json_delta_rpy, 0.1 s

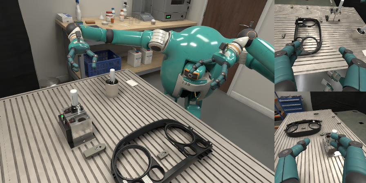R 421 -529 234, 76 53 -38, 58 -82 2, 54, tips 0 -36 146, 12 35 147, -12 35 147. L 396 -40 248, 44 -63 -64, -80 -60 5, 102, tips 0 60 146, 12 -60 147, -12 -60 147. Camera 1058 -239 563, -84 -8 -54, -15 99 8

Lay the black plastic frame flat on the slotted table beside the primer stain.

{"right": {"position": {"x": -3.7, "y": 0.7, "z": 3.0}, "grip": 0.46}, "left": {"position": {"x": 8.1, "y": -12.5, "z": -8.9}, "rotation": {"roll": -0.4, "pitch": -0.5, "yaw": 0.7}, "grip": 0.77, "thumb": {"thumb_x": 0.0, "thumb_y": 3.7, "thumb_z": 1.3}, "index": {"index_x": 0.0, "index_y": -4.9, "index_z": 1.4}, "middle": {"middle_x": 0.0, "middle_y": -4.9, "middle_z": 1.4}}}
